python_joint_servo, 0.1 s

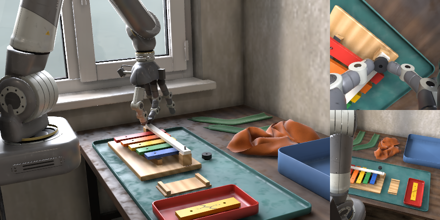R joints 35 14 64 128 -32 55 -14, 422 156 847, 0 0 -100, 78 63 0, 21, tips 0 -31 175, 30 103 174, 0 13 175, -30 99 175. Torso joints 605. Camera 22 -1067 1197, 34 91 -25, 93 -36 -5
arm.servo_j([0.617, 0.246, 1.112, 2.226, -0.560, 0.965, -0.247])
arm.gripper.move(0.021)
arm.move_thumb(0.000, -0.031, 0.175)
arm.move_index(0.030, 0.103, 0.174)
arm.move_middle(0.000, 0.013, 0.175)
arm.move_ring(-0.030, 0.099, 0.175)
torso.move(0.605)

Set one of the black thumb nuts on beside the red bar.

arm.servo_j([0.562, 0.226, 1.039, 2.225, -0.523, 0.955, 0.005])
arm.gripper.move(0.006)
arm.move_thumb(0.000, -0.015, 0.171)
arm.move_index(0.030, 0.107, 0.170)
arm.move_middle(0.000, -0.010, 0.163)
